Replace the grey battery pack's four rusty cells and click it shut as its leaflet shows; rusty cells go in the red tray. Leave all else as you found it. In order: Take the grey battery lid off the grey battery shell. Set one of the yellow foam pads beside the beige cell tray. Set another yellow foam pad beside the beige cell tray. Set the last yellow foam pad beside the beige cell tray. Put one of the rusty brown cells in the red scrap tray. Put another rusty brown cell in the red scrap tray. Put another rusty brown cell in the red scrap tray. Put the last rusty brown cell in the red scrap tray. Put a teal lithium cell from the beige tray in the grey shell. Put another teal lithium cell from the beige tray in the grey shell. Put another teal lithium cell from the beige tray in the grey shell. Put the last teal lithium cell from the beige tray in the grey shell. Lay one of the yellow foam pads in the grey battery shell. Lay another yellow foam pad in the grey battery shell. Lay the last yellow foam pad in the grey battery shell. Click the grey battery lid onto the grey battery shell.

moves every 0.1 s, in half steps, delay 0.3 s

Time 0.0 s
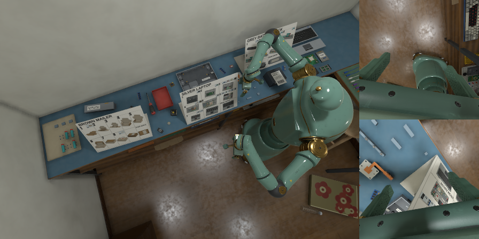C572 R603798400496600500489499401110e641738465 L582795294504600498507502600110e621755238

hold
R502500500 L502500500 E491500
E469498
E437497
R500498500 L500498500 E404495
E378494
E362493
E360493
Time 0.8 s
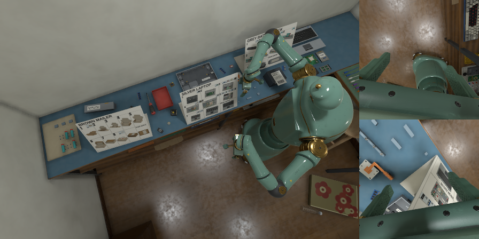C572 R603798400496600500489499401110e641738465 L582795294504600498507502600110e621755238

E371493
E394494
E426496
hold
hold
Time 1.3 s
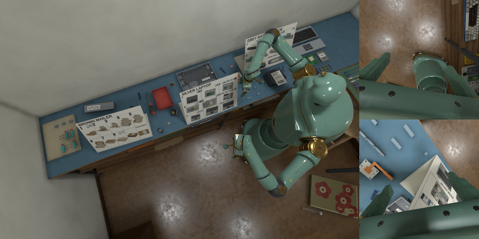C572 R603798400496600500489499401110e641738465 L582795294504600498507502600110e621755238

hold
hold
hold
hold
hold
E493501
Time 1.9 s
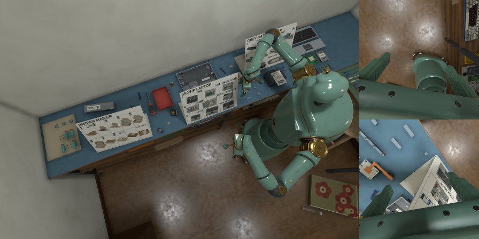C572 R603798400496600500489499401110e641738465 L582795294504600498507502600110e621755238

E470506
E439512
E413518
E405519
E419516
E449510
hold
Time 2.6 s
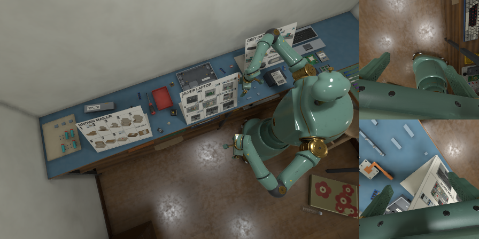C572 R603798400496600500489499401110e641738465 L582795294504600498507502600110e621755238

hold
hold
hold
hold
hold
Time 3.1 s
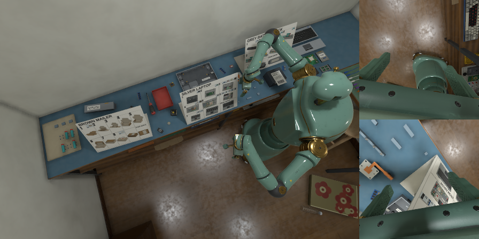C572 R603798400496600500489499401110e641738465 L582795294504600498507502600110e621755238

E503500
E515499
E538496
E567492
E597488
E623485
E643483
E656482
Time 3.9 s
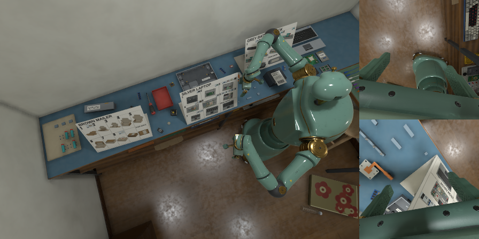C572 R603798400496600500489499401110e641738465 L582795294504600498507502600110e621755238

E662481
E660481
E650482
E633484
E610487
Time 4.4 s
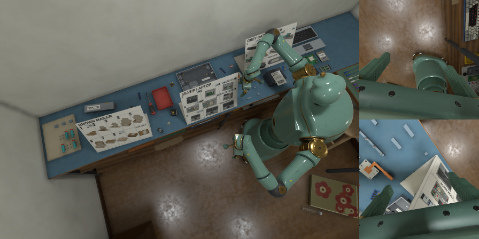C572 R603798400496600500489499401110e641738465 L582795294504600498507502600110e621755238

E582491
E550494
hold
hold
hold
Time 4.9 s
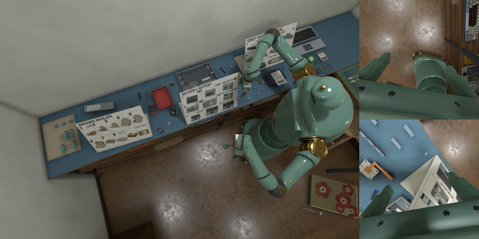C572 R603798400496600500489499401110e641738465 L582795294504600498507502600110e621755238

hold
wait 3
E511500
E535500
E566500
E597500
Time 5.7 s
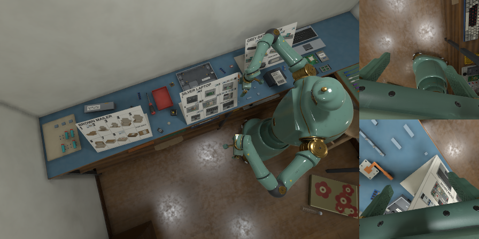C572 R603798400496600500489499401110e641738465 L582795294504600498507502600110e621755238

E623500
E640500
E648500
E646500
E633500
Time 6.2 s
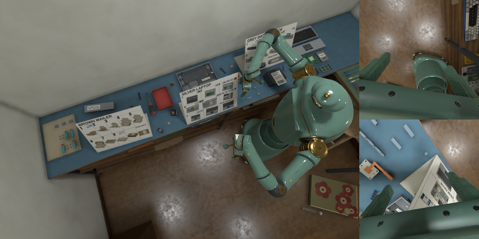C572 R603798400496600500489499401110e641738465 L582795294504600498507502600110e621755238

E610500
E580500
hold
hold
hold
